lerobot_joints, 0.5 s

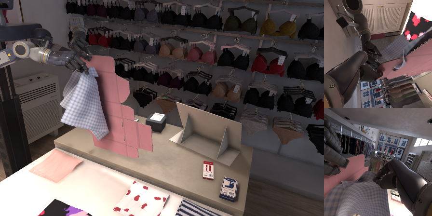R joints 30 88 -62 66 67 -38 34, 737 -84 536, 46 53 -72, 83 4 56, 0, tips 10 44 123, 21 41 122, 6 57 130, -10 43 56, -22 42 51. L joints 9 85 -35 71 51 -74 -59, 673 18 569, 82 6 -57, -11 99 -5, 0, tips 16 -39 125, 24 -52 126, 6 -54 124, -10 -43 56, -22 -42 51. Torso joints 747. Base. Camera 1460 -783 820, -40 82 -41, 88 46 7
{"right_j1.pos": 29.6, "right_j2.pos": 88.3, "right_j3.pos": -62.2, "right_j4.pos": 66.1, "right_j5.pos": 67.1, "right_j6.pos": -38.4, "right_j7.pos": 33.8, "right_grip.pos": 0, "right_thumb_x.pos": 10.4, "right_thumb_y.pos": 44.4, "right_thumb_z.pos": 123.0, "right_index_x.pos": 21.4, "right_index_y.pos": 41.3, "right_index_z.pos": 122.3, "right_middle_x.pos": 6.1, "right_middle_y.pos": 57.2, "right_middle_z.pos": 129.9, "right_ring_x.pos": -9.8, "right_ring_y.pos": 43.4, "right_ring_z.pos": 55.6, "right_little_x.pos": -21.8, "right_little_y.pos": 41.5, "right_little_z.pos": 50.7, "left_j1.pos": 8.8, "left_j2.pos": 84.9, "left_j3.pos": -34.5, "left_j4.pos": 71.3, "left_j5.pos": 50.7, "left_j6.pos": -74.0, "left_j7.pos": -59.2, "left_grip.pos": 0, "left_thumb_x.pos": 15.7, "left_thumb_y.pos": -38.7, "left_thumb_z.pos": 124.7, "left_index_x.pos": 24.2, "left_index_y.pos": -52.1, "left_index_z.pos": 125.8, "left_middle_x.pos": 6.0, "left_middle_y.pos": -53.5, "left_middle_z.pos": 124.3, "left_ring_x.pos": -9.9, "left_ring_y.pos": -42.9, "left_ring_z.pos": 56.1, "left_little_x.pos": -21.8, "left_little_y.pos": -41.6, "left_little_z.pos": 50.5, "t1.pos": 746.8, "forward.pos": 0.0, "left.pos": 0.0, "turn_left.pos": 0.0}

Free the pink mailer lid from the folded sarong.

{"right_j1.pos": 29.7, "right_j2.pos": 88.3, "right_j3.pos": -62.2, "right_j4.pos": 66.2, "right_j5.pos": 67.1, "right_j6.pos": -38.4, "right_j7.pos": 33.9, "right_grip.pos": 0, "right_thumb_x.pos": 16.5, "right_thumb_y.pos": 55.8, "right_thumb_z.pos": 118.9, "right_index_x.pos": 21.1, "right_index_y.pos": 40.4, "right_index_z.pos": 122.2, "right_middle_x.pos": 5.2, "right_middle_y.pos": 41.1, "right_middle_z.pos": 121.7, "right_ring_x.pos": -9.9, "right_ring_y.pos": 43.6, "right_ring_z.pos": 55.4, "right_little_x.pos": -21.4, "right_little_y.pos": 41.5, "right_little_z.pos": 50.7, "left_j1.pos": 8.8, "left_j2.pos": 84.9, "left_j3.pos": -34.6, "left_j4.pos": 71.3, "left_j5.pos": 50.6, "left_j6.pos": -73.9, "left_j7.pos": -59.2, "left_grip.pos": 0, "left_thumb_x.pos": 16.3, "left_thumb_y.pos": -48.8, "left_thumb_z.pos": 121.7, "left_index_x.pos": 22.6, "left_index_y.pos": -46.2, "left_index_z.pos": 123.9, "left_middle_x.pos": 5.8, "left_middle_y.pos": -49.8, "left_middle_z.pos": 122.6, "left_ring_x.pos": -10.0, "left_ring_y.pos": -43.1, "left_ring_z.pos": 56.1, "left_little_x.pos": -21.5, "left_little_y.pos": -41.6, "left_little_z.pos": 50.4, "t1.pos": 746.8, "forward.pos": 0.0, "left.pos": 0.0, "turn_left.pos": 0.0}
